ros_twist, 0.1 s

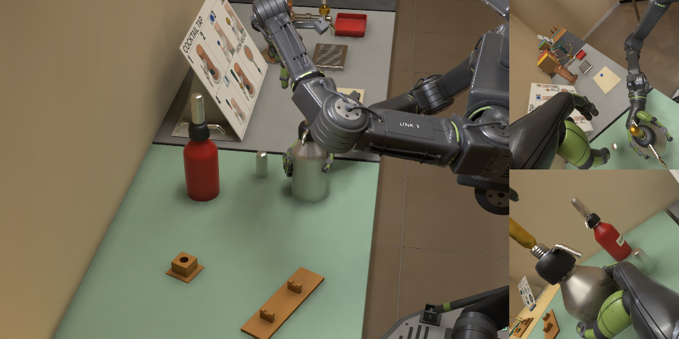R 440 104 89, -12 98 -14, 99 12 1, 66, tips 16 6 124, 21 87 125, 4 87 125, -13 89 122, -28 92 108. L 496 71 305, 2 3 -100, -2 100 3, 56, tips 15 -12 124, 24 -82 125, 7 -83 125, -10 -40 66, -22 -39 59. Base. Camera 25 1679 1226, 27 -77 -57, -95 -31 -2

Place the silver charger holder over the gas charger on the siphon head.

right_twist: {linear: {x: 0.000, y: 0.000, z: 0.000}, angular: {x: 0.00, y: 0.00, z: 0.00}}
right_gripper: {position: 0.051}
right_thumb: {thumb_x: 0.000, thumb_y: 0.000, thumb_z: 0.000}
right_index: {index_x: 0.000, index_y: 0.000, index_z: 0.000}
right_middle: {middle_x: 0.000, middle_y: 0.000, middle_z: 0.000}
right_ring: {ring_x: 0.000, ring_y: 0.000, ring_z: 0.000}
right_little: {little_x: 0.000, little_y: 0.000, little_z: 0.000}
left_twist: {linear: {x: 0.112, y: -0.043, z: -0.224}, angular: {x: 0.20, y: -0.01, z: -0.59}}
left_gripper: {position: 0.056}
left_thumb: {thumb_x: 0.000, thumb_y: 0.000, thumb_z: 0.000}
left_index: {index_x: 0.000, index_y: 0.000, index_z: 0.000}
left_middle: {middle_x: 0.000, middle_y: 0.000, middle_z: 0.000}
left_ring: {ring_x: 0.000, ring_y: 0.000, ring_z: 0.000}
left_little: {little_x: 0.000, little_y: 0.000, little_z: 0.000}
cmd_vel: {linear: {x: 0.000, y: 0.000}, angular: {z: 0.00}}
